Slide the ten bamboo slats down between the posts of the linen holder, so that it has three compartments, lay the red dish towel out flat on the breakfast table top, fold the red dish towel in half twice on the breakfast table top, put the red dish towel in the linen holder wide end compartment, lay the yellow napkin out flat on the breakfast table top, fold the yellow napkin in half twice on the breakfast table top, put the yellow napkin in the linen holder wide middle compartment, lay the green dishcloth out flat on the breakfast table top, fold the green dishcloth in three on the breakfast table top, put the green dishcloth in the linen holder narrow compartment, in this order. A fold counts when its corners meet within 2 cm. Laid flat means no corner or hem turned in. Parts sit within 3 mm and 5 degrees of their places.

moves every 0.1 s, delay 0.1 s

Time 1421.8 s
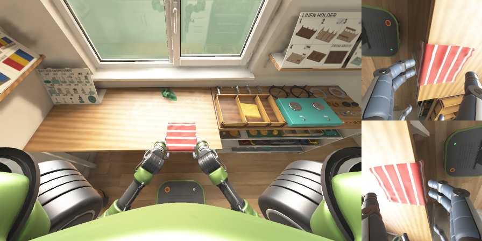C558 R523684312486596524494524403101t500403633i512521646m488521646e578644211 L475684311515596524495476597100t500596634i512478647m488479647e419644210 E500558

R501523497508501500500 L500522499507498500500
R502530498510501500500 L500530498510498500500
R503536497512502500500 L500535497512498500500
R503537497513502500500 L500536496513498500500
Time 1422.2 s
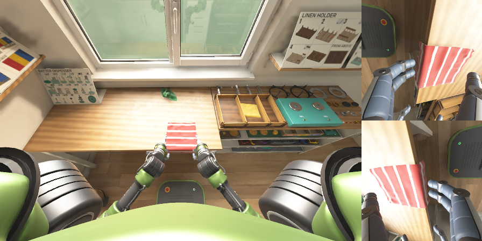C558 R523690311486594530493530405101t500403633i512521646m488521646e582642209 L475690311514594530493471595101t500597632i512478647m488479647e415643210 E500558

R502538497513502500500 L501536496513499500500
R501537497512501500500 L501537496512499500500
R500537498512501500500 L501538498512499500500
R501536499512501500500 L501538499512498500500
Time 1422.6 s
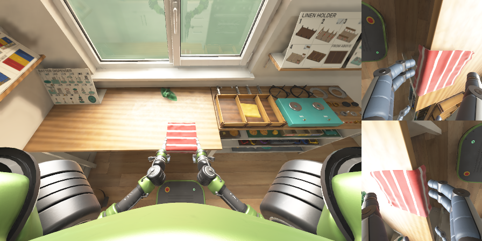C558 R524701311487589543491542410101t500403633i512521646m488521646e588641211 L475701310513589543492458590101t500597632i512478647m488479647e408641212 E500558

R501533499512502500500 L501535500512498500500
R501530499511502500500 L501531501511498500500
R500526499509501500500 L501526501509499500500
R500523500507501500500 L501522502507499500500
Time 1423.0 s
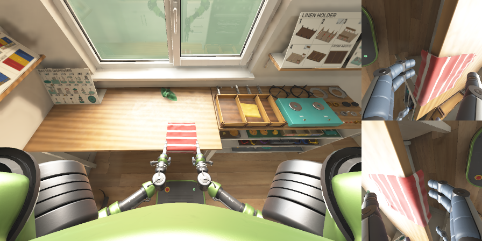C558 R524712311488583554490553416101t500403633i512521646m488521646e591642217 L476713310512583554490447584101t500597632i512478647m488479647e406643219 E500558

R499521502506501500500 L501520503506499500500
R499519504505500500500 L501518504505499500500
R499517506505500500500 L501516505505500500500
R499514506504500500500 L501514506504500500500
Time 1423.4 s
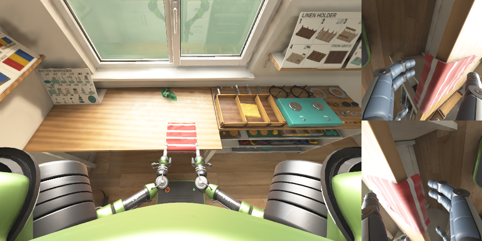C558 R524719311489579561489560420101t500403633i512521646m488521646e590643221 L476720312511579560489441580101t500597632i512478647m488479647e408645223 E500558

R499510506503501500500 L500511505503500500500
R500507504503501500500 L500508505503499500500
R500504503
hold
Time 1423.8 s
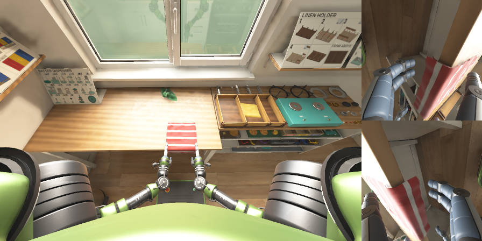C558 R524723313489576564489563423101t500403633i512521646m488521646e587645223 L476723313511576564489437577101t500597632i512478647m488479647e411646224 E500558

hold
hold
R500501501 L500501501
R499503502 L500502502
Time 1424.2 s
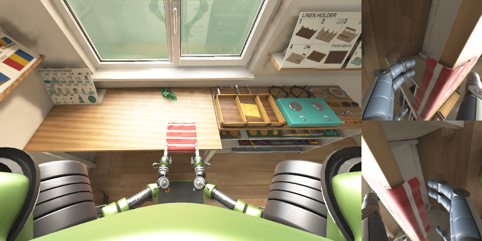C558 R524723314489576565488564424101t500403633i512521646m488521646e587645223 L476724314511576564489437576101t500597632i512478647m488479647e411646224 E500558

R499505505 L501504505
R499506507 L501505507
R499506509 L501506509
R499506511 L500505511
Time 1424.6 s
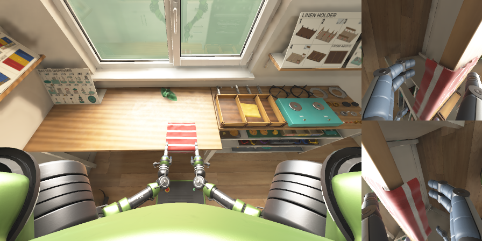C558 R523725315489576565488564424101t500403633i512521646m488521646e585646223 L476725315511576564489437576101t500597632i512478647m488479647e413647224 E500558

R499504514 L499503513
R500503518 L500502517
R501501522 L500500522
R500500526 L500499525
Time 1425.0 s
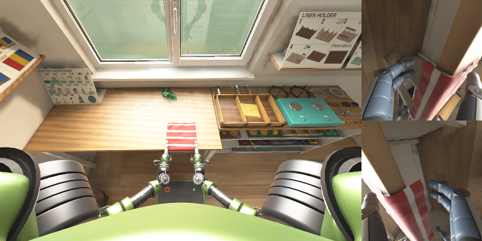C558 R523727320489576564489563424101t500403633i512521646m488521646e581647222 L476726320511576564489437577101t500597632i512478647m488479647e417648223 E500558

R500499526 L500499525
R501499522 L501499522
R501497515 L501497515
R501495507 L500495507
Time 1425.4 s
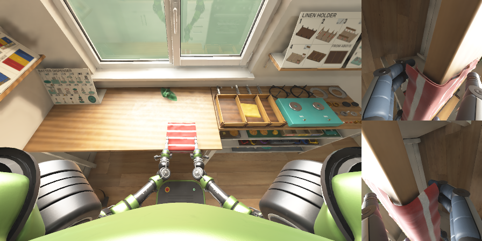C558 R523726328489576564488563424101t500403633i512521646m488521646e574649222 L476726327511576564489437577101t500597632i512478647m488479647e423650223 E500558

R501492503 L500492502
R501491500 L499490498
R500492496 L499491495
R499494492 L499493492
